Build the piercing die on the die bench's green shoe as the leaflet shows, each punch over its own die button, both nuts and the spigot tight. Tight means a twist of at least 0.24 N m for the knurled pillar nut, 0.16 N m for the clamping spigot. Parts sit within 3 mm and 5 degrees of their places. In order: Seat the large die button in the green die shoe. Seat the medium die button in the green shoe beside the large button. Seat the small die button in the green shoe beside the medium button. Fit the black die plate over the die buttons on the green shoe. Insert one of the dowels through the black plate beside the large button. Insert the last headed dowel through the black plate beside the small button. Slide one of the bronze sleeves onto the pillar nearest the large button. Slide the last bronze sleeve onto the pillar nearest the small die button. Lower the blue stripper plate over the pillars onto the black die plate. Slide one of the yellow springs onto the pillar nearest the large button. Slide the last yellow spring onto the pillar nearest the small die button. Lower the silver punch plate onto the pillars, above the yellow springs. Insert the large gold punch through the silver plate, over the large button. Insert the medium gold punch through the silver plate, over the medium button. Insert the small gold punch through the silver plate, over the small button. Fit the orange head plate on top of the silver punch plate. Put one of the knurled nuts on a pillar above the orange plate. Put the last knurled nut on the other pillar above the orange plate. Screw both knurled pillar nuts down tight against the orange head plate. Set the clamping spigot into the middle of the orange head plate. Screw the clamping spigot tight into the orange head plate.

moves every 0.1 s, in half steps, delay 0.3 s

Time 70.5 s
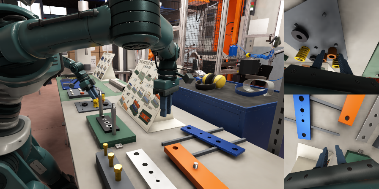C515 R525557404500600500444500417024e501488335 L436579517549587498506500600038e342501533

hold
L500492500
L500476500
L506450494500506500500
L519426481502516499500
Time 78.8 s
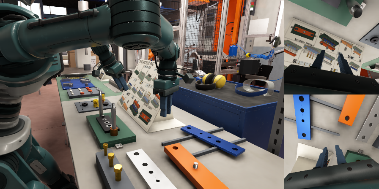C515 R525557404500600500444500417024e501488335 L483548463537587533434499575042e437487514

L426514593501404502500e460456527
L418514591501404502500e453466531
L415512588501406502500e445492541
L416516580500406500500e436512549
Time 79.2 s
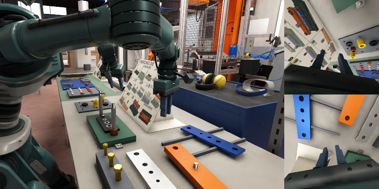C515 R525557404500600500444500417024e501488335 L471551485508586550401500517042e431485520

L419522574498406501500e430524550
L434538560500422500500e442528539
L451560547501446502500
L470568528501472502500
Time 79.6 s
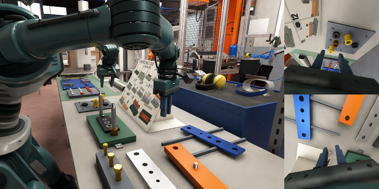C515 R525557404500600500444500417024e501488335 L453554502475586544413500451042e419483528

L487558513
L497538502500498500500
hold
hold
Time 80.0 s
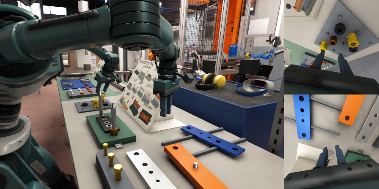C515 R525557405500600500444500417024e501489335 L444566511461586533435499424042e410489535

hold
hold
L503508501
L503518501
L503532501
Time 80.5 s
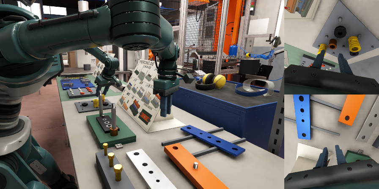C515 R525557404500600500444500417024e501489335 L444569511461586533435500424042e410492535

L501538502
L500534500
L500524500
L500512500
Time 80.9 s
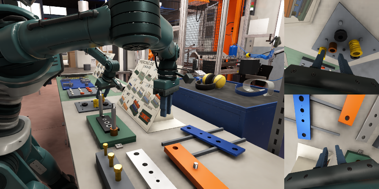C515 R525557404500600500444500417024e501489335 L444574511461586533435500424042e411494534

hold
hold
L500500500501500497472
hold
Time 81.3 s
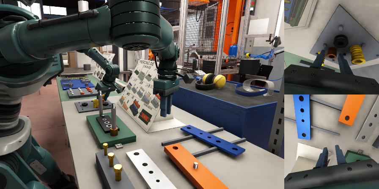C515 R525557404500600500444500417024e501489335 L444578511461586533435500424042e413497534

L500500500500500500500
hold
hold
hold
L500496500
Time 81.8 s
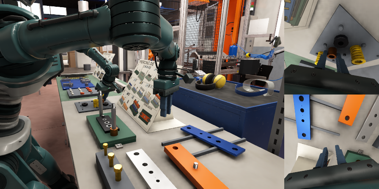C515 R525557404500600500444500417024e501489335 L444578511462586533435500424027e412497534

L500484500
L501470497
L502452485500502500500e504472495
L507440465
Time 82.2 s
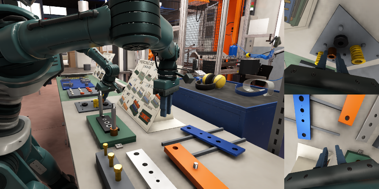C515 R525557404500600500444500417024e501489335 L444578511462586533435500424026e412497534

L514438442500504500500
L517444421500504500500
L520446410501506502500
L519446408e563458449
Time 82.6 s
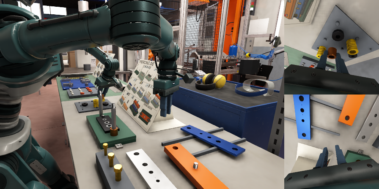C515 R525557405500600500444500417024e501489335 L445569508462586534434500425026e413492533

L518448411498504501500e557446444
L518448411500504500500e553452441
L517448410500504500500e549464439
L518448411500504500500e544450430
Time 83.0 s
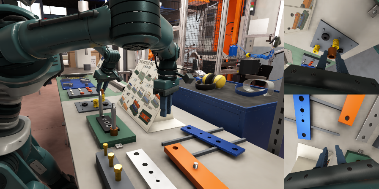C515 R525557404500600500444500417024e501488335 L449557490463586535431500427026e424486526

L518448411498504501500e539450426
L518448411498504501500e536462426
L517450414500504500500e530460423
L516458420500504500500e523458420
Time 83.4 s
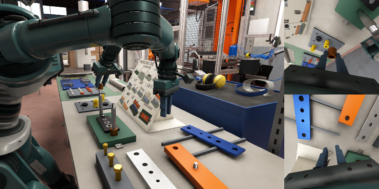C515 R525557404500600500444500417024e501488335 L453546471464586536429500429026e435476512

L514484435500504500500e519476436
L509512457500504500500
L506530480
L503532493
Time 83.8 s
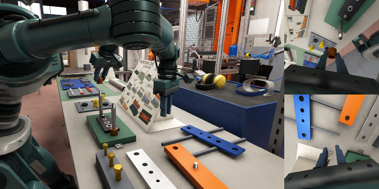C515 R525557404500600500444500417024e501488335 L457536453465586537427500432026e441467495

L500522500
hold
hold
hold
